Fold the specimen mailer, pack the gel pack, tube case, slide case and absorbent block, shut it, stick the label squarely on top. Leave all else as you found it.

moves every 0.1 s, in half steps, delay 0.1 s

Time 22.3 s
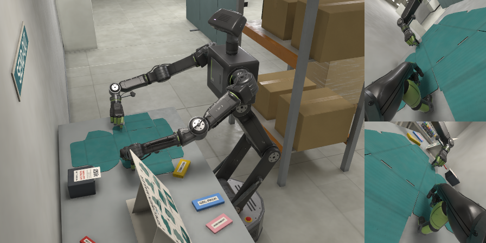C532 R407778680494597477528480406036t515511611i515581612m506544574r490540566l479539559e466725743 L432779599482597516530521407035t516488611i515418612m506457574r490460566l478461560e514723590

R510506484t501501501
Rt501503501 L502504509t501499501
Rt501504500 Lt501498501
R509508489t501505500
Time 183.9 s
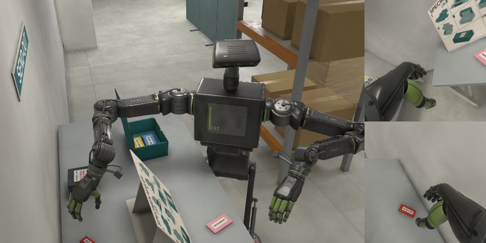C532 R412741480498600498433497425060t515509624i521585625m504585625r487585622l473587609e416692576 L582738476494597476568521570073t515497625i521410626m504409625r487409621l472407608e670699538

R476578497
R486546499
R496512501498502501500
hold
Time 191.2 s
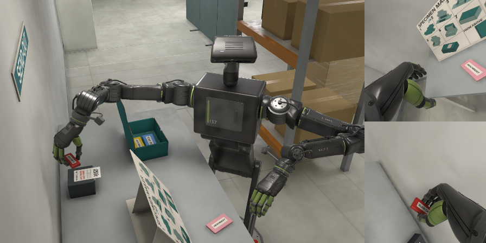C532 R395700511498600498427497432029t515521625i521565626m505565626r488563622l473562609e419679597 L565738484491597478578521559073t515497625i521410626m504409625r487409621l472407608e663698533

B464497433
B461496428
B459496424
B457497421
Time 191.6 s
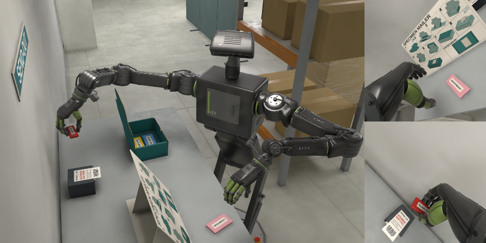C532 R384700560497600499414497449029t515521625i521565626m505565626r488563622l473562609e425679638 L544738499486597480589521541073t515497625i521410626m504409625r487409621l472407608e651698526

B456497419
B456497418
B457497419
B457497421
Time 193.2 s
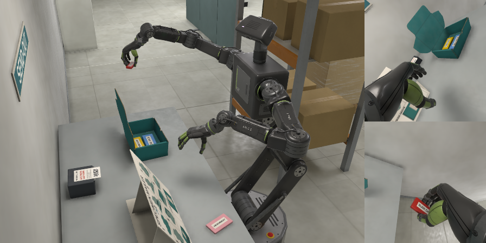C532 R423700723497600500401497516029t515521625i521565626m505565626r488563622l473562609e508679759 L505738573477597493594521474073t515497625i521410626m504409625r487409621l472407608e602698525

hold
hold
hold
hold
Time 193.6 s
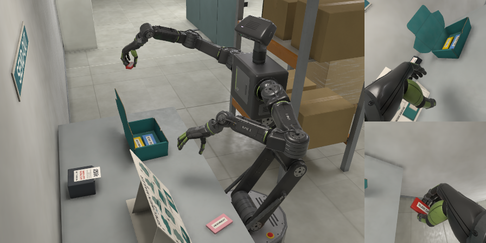C532 R422700723497600501401497516029t515521625i521565626m505565626r488563622l473562609e509679759 L505738572477597494594521474073t515497625i521410626m504409625r487409621l472407608e602698525

hold
hold
hold
R511520461500494500500
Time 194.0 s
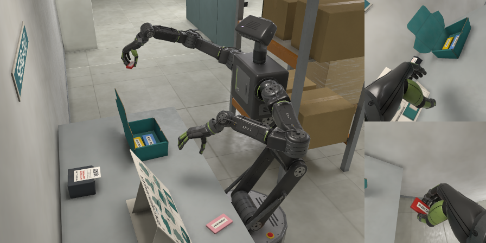C532 R423700723497600501401497517029t515521625i521565626m505565626r488563622l473562609e509679759 L505738572477597493594521474073t515497625i521410626m504409625r487409621l472407608e602698525

R521540424500488500500
R527550408500484500500
R527548408500484500500
R527548408500484500500e482514479
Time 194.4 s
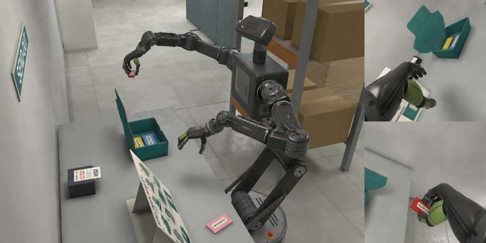C532 R427709707497600501400497508029t515521625i521565626m505565626r488563622l473562609e507682758 L505738572477597493594521474073t515497625i521410626m504409625r487409621l472407608e602698525

R525548410500484500500e482512476
R525550410500486500500e478512469
R525552410500486500500t498519495i500491497m500494497r500497499e476514463
R525548410498484501500
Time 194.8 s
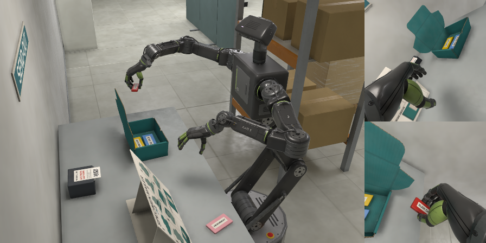C532 R432720687497600501400497496029t515521625i521565625m505565626r488563622l473562609e503684752 L505738572477597494594521474073t515497625i521410626m504409625r487409621l472407608e602698525

R527548411497484500500
R525548413499484498500
R524548411500484500500
R524550411500486500500e476518441
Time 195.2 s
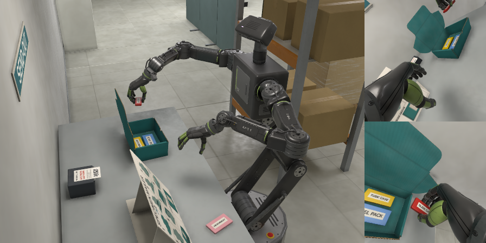C532 R437731668497600500401497484029t514521625i521565625m504565625r488564622l473562609e498689743 L505738572477597493594521474073t515497625i521410626m504409625r487409621l472407608e602698525

R527550411498486501500t500519496m500495498e477516443
R527548411498484501500
R525548413500484500500
R523546420500486500500
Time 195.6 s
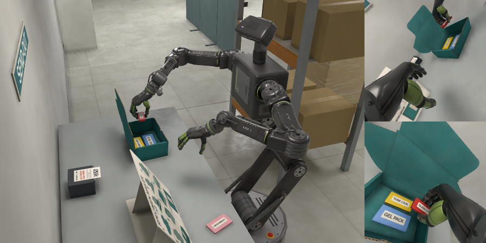C532 R442743648497600499404497473029t514521625i521565625m504565625r488564622l473562609e493693730 L505738572477597494594521474073t515497625i521410626m504409625r487409621l472407608e602698525

R521540429498488501500
R515522459
R505506488
hold
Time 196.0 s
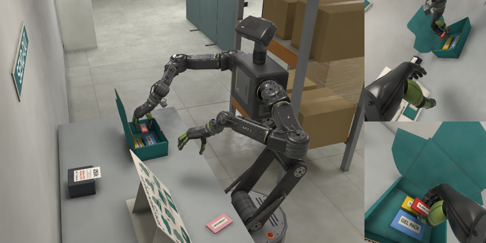C532 R446750635497600499406497467029t514521625i521565625m504565625r488564622l473562609e491698719 L505738572477597494594521474073t515497625i521410626m504409625r487409621l472407608e602698525

hold
Rt501519496
hold
R501496502
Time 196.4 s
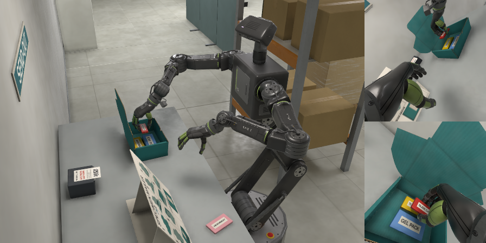C532 R446750635497600499406497467029t514521625i521565625m504565625r488564622l473562609e491698719 L505738572477597494594521474073t515497625i521410626m504409625r487409621l472407608e602698525

hold
hold
hold
R490522503500498500500
R479548503e501520489
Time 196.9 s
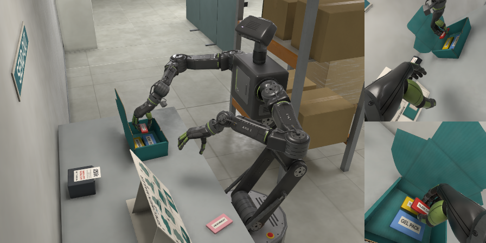C532 R445750635497600499406497467029t514521625i521565625m504565625r488563622l473562609e491698719 L505738572477597494594521474073t515497625i521410626m504409625r487409621l472407608e602698525

R480562501500498500500e502528487
R484558500e504528489
R491556502500498500500
R496548501
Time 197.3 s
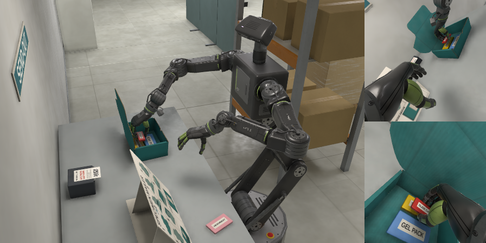C532 R441763634497600499406497465029t514521625i521565625m504565625r488563622l473562609e492704716 L505738572477597494594521474073t515497625i521410626m504409625r487409621l472407608e602698525

R500536503
R500524503t501514497i500494498m500496498r500498499
R500510503t500505500i500498500m500499500r500499500
Rt500499500i500501500m500501500r500501500l500501500
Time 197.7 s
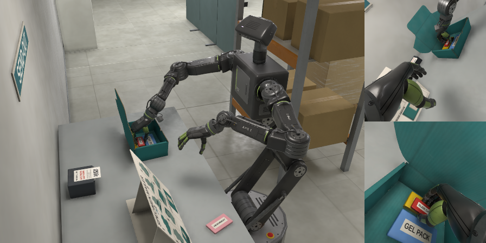C532 R440771634497600499406497465029t515521625i521565625m504565625r488563622l473562609e492708715 L505738572477597494594521474073t515497625i521410626m504409625r487409621l472407608e602698525

R503502503t500497500i500503500m500503500r500504500l500504500
Rt500495500i500505500m500505500r500506500l500506500
Rt500493499i500511500m500512500r500512500l500512501
Rt500497499i500513500m500512500r500511500l500513500
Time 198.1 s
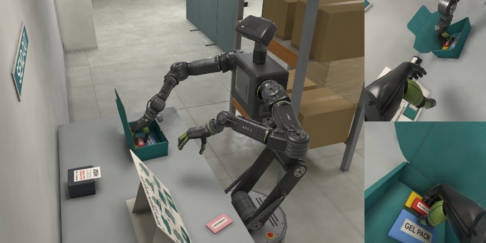C532 R440771634497600499406497465036t515517625i521568625m504568625r487568622l473567609e492708715 L505738572477597494594521474073t515497625i521410626m504409625r487409621l472407608e602698525

Rt500501500i500512500m500511500r500507500l500511500
Ri500508500
Rt500502500m500504500
Ri500502500
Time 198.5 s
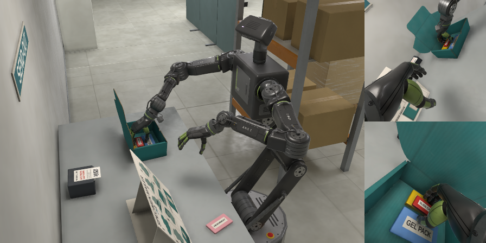C532 R440771634497600499406497465049t515516625i521581625m504579625r487577622l472579610e492709715 L505738572477597494594521474073t515497625i521410626m504409625r487409621l472407608e602698525

Ri500500501
R501498502i500498501m500501501
Ri500497500m500500501
Ri500497500
R503494503i500496500m500499500 L505500496500502500500i500499500r500499500
R511466507m500498500 L516510463499512496500
R521434509 L530520424499520493500t500501500m500499500l500499500
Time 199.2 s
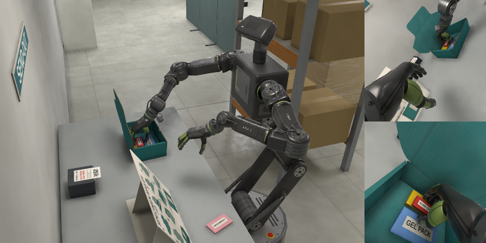C532 R440771634497600499406497465048t515516624i521579626m504580626r487577622l472579610e492708715 L505738572477597494594521473073t515497625i521409626m504409625r487409621l472407608e603698525

R525416510m500498500e494456521 L536522406501524492500
R526416509e495454515 L537524405501524492500t500502500i500499500m500499500r500499500
R522428510e497460515 L536526406499526493500m500499500
R516440510 L533526406498526491500i500498500m500499500r500499500l500498499
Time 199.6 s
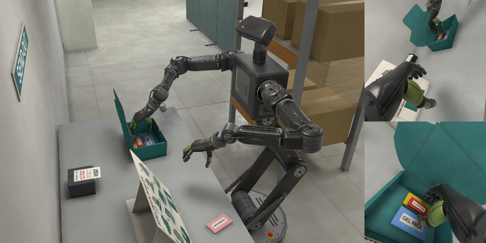C532 R445755636497600499406497465046t515516624i521577626m504577626r487577622l472579610e491700720 L513744553482598497590515458075t515498625i521409626m504408625r487408621l472407608e615692526

R509466508 L533524406499526490500m500499500
R504486502 L534524408501526492500t500501500m500499500r500499500l500497499
L534524408499526493500m500499500
R501498502 L534524408498528491500t500501500i500499500m500498500r500498500
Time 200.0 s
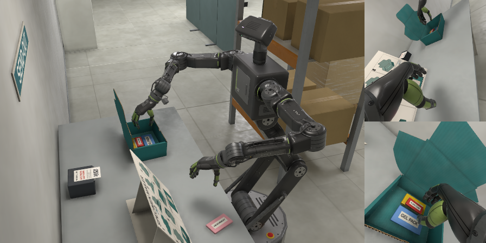C532 R447747637497600499406497465046t515516624i521577626m504577626r487577622l472579610e491696722 L520750532488599500581510442077t515499625i521407626m504407625r487407621l473408608e617692527

L536524406498528491500m500499500
L534526408498526491500t500501500m500499500l500499500
L532524415498524491500
L527520427498520491500
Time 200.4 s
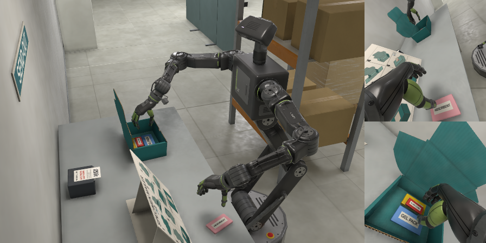C532 R447747637497600499406497465046t515516624i521577626m504577626r487577622l472579610e491696722 L528756511494600502568506427080t515501625i521406626m504406625r487405621l473405607e609696525

L518510456498512494500
hold
hold
hold
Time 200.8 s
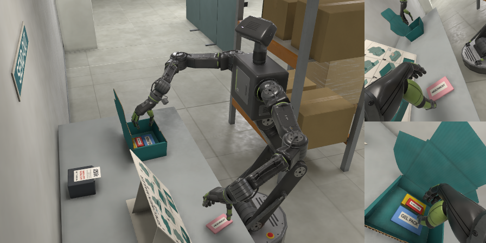C532 R447748637497600499406497465046t515516624i521577626m504577626r487577622l472579610e491696722 L532759501498600503560503420080t514501625i521406626m504406625r487405621l473406607e601700525

hold
hold
L500498503
L498496504
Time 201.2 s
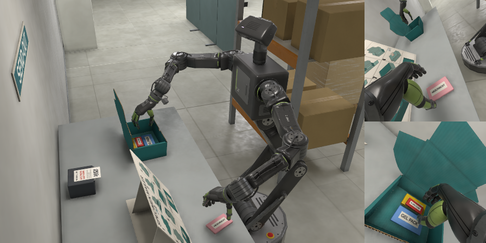C532 R447747637497600499406497465046t515516624i521577626m504577626r487577622l472579610e491696722 L532759501498600502560503420080t514501625i521406626m504406625r487405621l473406607e601700525

hold
hold
hold
L505522506500498500500
L508546509500496500500e501504502
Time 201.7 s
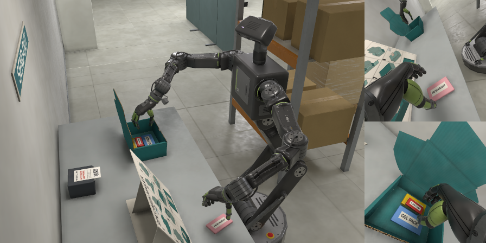C532 R447747637497600499406497465046t515516624i521577626m504577626r487577622l472579610e491696722 L532759501498600502561502420080t514501625i521406626m504406625r487405621l473406607e601700525

L507554508500496500500
L505550506
L505548506
L503542503
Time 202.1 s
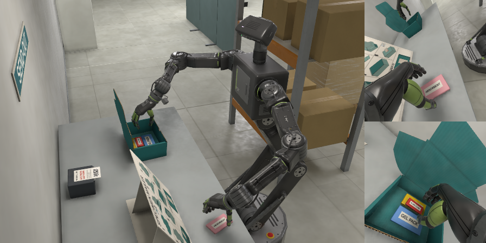C532 R447747637497600499406497465046t515516624i521577626m504577626r487577622l472579610e491696722 L532770502498600502562503422080t515501625i521406626m504406625r487405621l473406607e601702525

L501534504
L503524503
L503510503
hold
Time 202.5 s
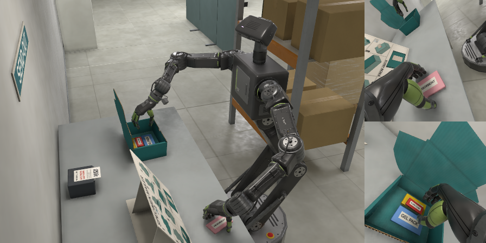C532 R447747637497600499406497465046t515516624i521577626m504577626r487577622l472579610e491696722 L533777502498600502562503422081t515502625i521406626m504406625r487405621l473406607e599705526

hold
Lt501499500
Lt501495500i500503500m500504500r500504500l500502501
hold
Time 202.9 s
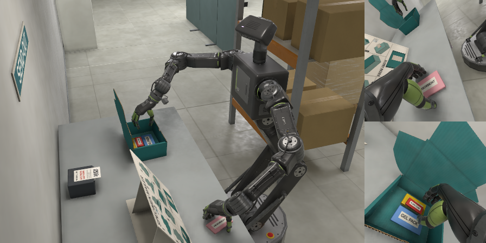C532 R447747637497600499406497465046t515516624i521577626m504577626r487577622l472579610e491696722 L533777502499600501562502422081t515502624i521406626m504406625r487405621l473406607e599705526

Lt500498500i500500499m500501500
Lt500492501i500501500m500502500
Lt500485501i500505500m500504500
Lt501480501i499508501m500505500
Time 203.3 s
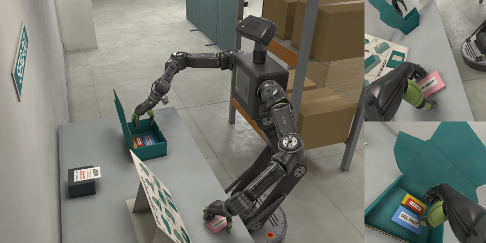C532 R447747637497600499406497465046t515516624i521577626m504577626r487577622l472579610e491696722 L533777502499600501562501422078t515501624i521408625m504408625r487409621l473408608e599705526

Lt501481500r500505500l500504501
L500506506t501482499i500505500m500504500r500506500l500505501
Lt501485499i500505500m500504500r500507500l500506501
L500498503500500500500t501485499i500506499m500506500r500507500l499506500
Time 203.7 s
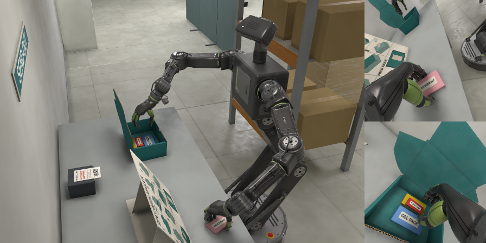C532 R447747637497600499406497465046t515516624i521577626m504577626r487577622l472579610e491696722 L533777502499600500563501422060t515490625i521416626m504413625r487413621l473411609e599705526

Lt501485498i500507499m500507499r500507500l499507500
Li500510498m500507499r500507500l500506500
Lt500487498i500511499m500507499r500502500l500504500
Lt500486498i500510499l500503500
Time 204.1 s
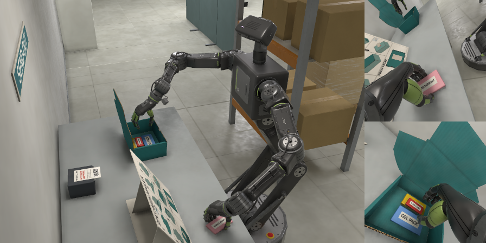C532 R447748637497600499406497465046t515516624i521577626m504577626r487577622l472579610e491696722 L533777502499600500563500422052t516485624i521418625m504418625r487419622l472420609e599705526

L504498505i500509500m500505500r500501500
L504502507501500502500t500485498
L505504509504500502500i500508499
L504506507
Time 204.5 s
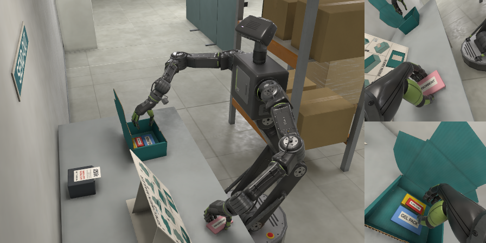C532 R447747637497600499406497465046t515516624i521577626m504577626r487577622l472579610e491696722 L533777502499600500563501422052t515485624i521419626m504419625r487419622l472422609e600705526

L502506506
hold
hold
R521492537501492504500 L498464513t504484498
R540484571499484508500 L490426525501502502500
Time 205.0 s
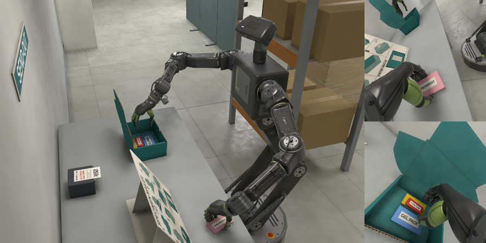C532 R447747637497600499406497465046t515516624i521577626m504577626r487577622l472579610e491696722 L533777502499600501563502422052t513486624i521420625m504419625r487419622l472422609e600705526

R548480590498480510500 L473422552500504503500
R550480589499480508500 L460452582500506500500
R547482586501482510500 L449474594500506500500
R546482582501482510500e551486593 L446482591501506502500
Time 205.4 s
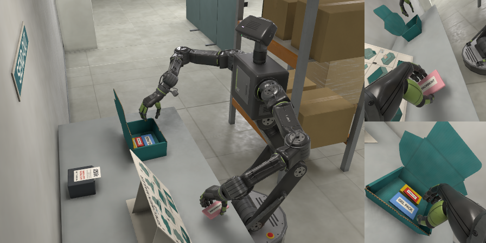C532 R456744654490600498412490453046t515516624i521577626m504577626r487577622l472580610e498695743 L528765513499600501560502420051t516485624i521419625m504419625r487420622l472422609e603700525

R546484582499480508500 L446486591501508502500
R548482583501480507500 L449486594501508502500
R549482585502480509500 L450486595500508500500e462510501
R549482585501480510500 L447484595500506500500t500485498e453512504
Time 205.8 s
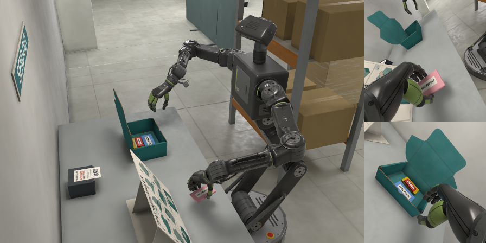C532 R466741671483598496421484441046t515516624i521577626m504577626r487577622l472580610e511693763 L515762533498600502556502417051t516485624i521419625m504419625r487420622l472422609e599702525

R544486578499482508500 L447484595501506502500e447514506
R536486567500486506500 L449486594501508502500e444514508
R523492539500492503500 L448488592500508500500e441514511
L446486591500506500500e434512515
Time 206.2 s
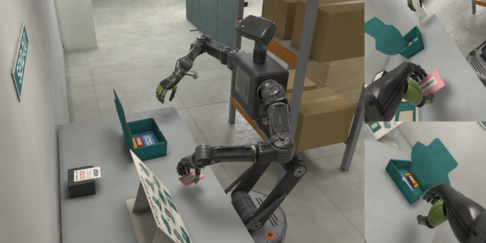C532 R475737688477597494431479431046t515516624i521577626m504577626r487577622l472580610e531692779 L504759553499600502551502414051t516485624i521419625m504419625r487420622l472422609e588705527

L448486590500506500500
R500498500 L448486592501508502500
L449488594501508502500t499485498r501501500
L450486593500508503500
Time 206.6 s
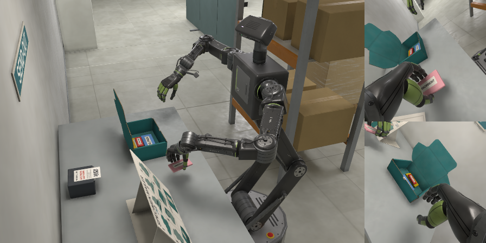C532 R475737689477597493432479430046t515516624i521577626m504577626r487577622l472580610e533692780 L491757573499600502547502412051t516485624i521419625m504419626r487420622l472422609e573708531

L450486593498508501500
L449486591500506500500e423498545
L449486591501506502500e424494550
L449484591501508502500
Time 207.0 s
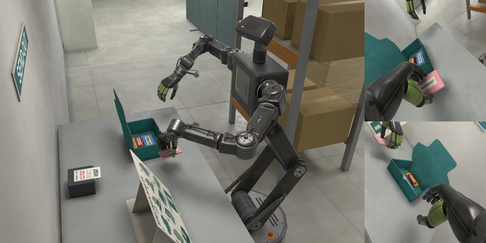C532 R476737689476597493432479430046t515516624i521577626m504577626r487577622l472580610e533692780 L480755593499600502542502409051t515485624i521419625m504418626r488420622l472422609e556709540

L449486591500508500500
L449486591498506501500
L451488587500506503500
L457488579501506502500
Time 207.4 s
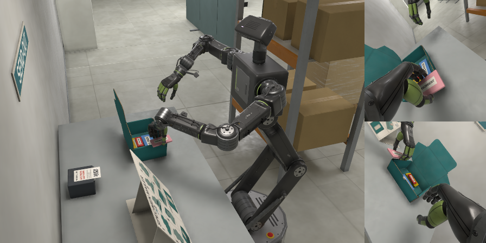C532 R475737689477597493432479430046t515516624i521577626m504577626r487577622l472580610e533692780 L468752614500600502537502407051t515485624i521419625m504418626r488420622l472422609e540708553

L475492548
L493494514
L502496496500500503500t501485498m501506499r499501500
hold
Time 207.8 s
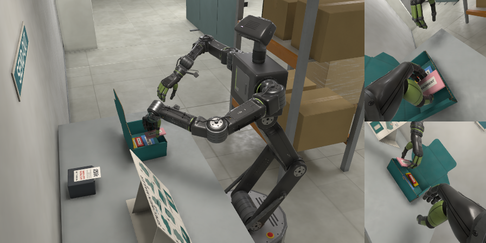C532 R475737690477597493432479430046t515516624i521577626m504577626r487577622l472580610e533692780 L461751625500600502534502406051t515485624i521419625m504418626r488420622l472422609e532708564

hold
hold
L504498499
R503500497 L505498496
